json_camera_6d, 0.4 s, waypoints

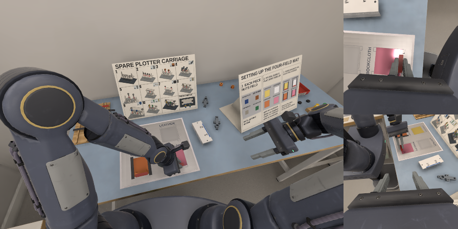R 288 118 547, -73 47 49, -5 -76 65, 65. L 30 215 651, 40 47 79, 22 79 -58, 12. Base. Head -3 50. Camera 664, 0 -64 -77
{"right": {"position": [0.288, 0.118, 0.547], "rotation": [-0.680, -0.448, -0.580, -0.054, -0.759, 0.649], "gripper": 0.065}, "left": {"position": [0.030, 0.215, 0.651], "rotation": [0.890, -0.403, -0.214, 0.217, 0.786, -0.579], "gripper": 0.012}, "base": [0.000, 0.000, 0.000], "head": [-0.054, 0.871]}

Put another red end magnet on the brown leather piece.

{"right": {"position": [0.287, 0.118, 0.547], "rotation": [-0.681, -0.445, -0.581, -0.055, -0.761, 0.647], "gripper": 0.065}, "left": {"position": [0.028, 0.220, 0.657], "rotation": [0.888, -0.405, -0.218, 0.217, 0.786, -0.579], "gripper": 0.009}, "base": [0.000, 0.000, 0.000], "head": [-0.054, 0.871]}
